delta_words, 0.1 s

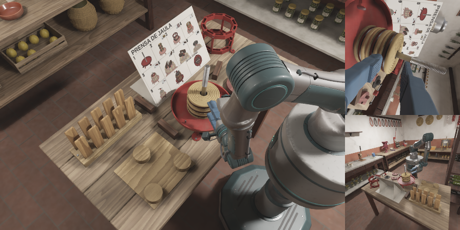R 148 827 597, -24 22 95, -5 -98 21, 42. Base. Camera 1029, 0 83 55, 100 1 0

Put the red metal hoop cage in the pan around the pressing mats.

R right 3 up 10 near 10 tipaway 0
